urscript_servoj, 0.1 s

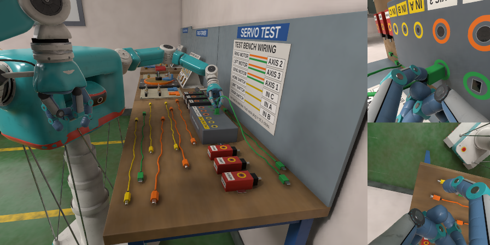R joints 78 76 -42 116 -70 110 153, 376 -302 1087, 0 0 -100, 0 100 0, 0, tips 0 26 79, 32 0 123, 0 32 123, 15 0 93. L joints 50 88 -64 87 149 -51 -37, 499 408 923, 35 -69 -63, -82 10 -56, 0, tips 0 -25 80, 12 0 123, 0 -12 123, 15 0 94. Torso joints 407. Base. Camera 721 -563 1256, -35 85 -39, 93 38 0
servoj([1.3609, 1.3240, -0.7368, 2.0315, -1.2274, 1.9216, 2.6686]) # right
rq_move(255) # right
set_thumb([0.000, 0.026, 0.079]) # right
set_index([0.032, 0.000, 0.123]) # right
set_middle([0.000, 0.032, 0.123]) # right
set_ring([0.015, 0.000, 0.093]) # right
servoj([0.8737, 1.5434, -1.1086, 1.5205, 2.5990, -0.8816, -0.6492]) # left
rq_move(255) # left
set_thumb([0.000, -0.025, 0.080]) # left
set_index([0.012, 0.000, 0.123]) # left
set_middle([0.000, -0.012, 0.123]) # left
set_ring([0.015, 0.000, 0.094]) # left
set_torso([0.407])
set_base([0.000, 0.000, 0.0000])

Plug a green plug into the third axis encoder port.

set_thumb([0.000, 0.023, 0.084]) # right
set_ring([0.018, 0.000, 0.085]) # right
servoj([0.8789, 1.5427, -1.1088, 1.5183, 2.5948, -0.8858, -0.6440]) # left
set_thumb([0.000, -0.023, 0.085]) # left
set_index([0.002, 0.000, 0.118]) # left
set_middle([0.000, -0.002, 0.119]) # left
set_ring([0.019, 0.000, 0.086]) # left
set_base([0.000, 0.000, 0.0001])
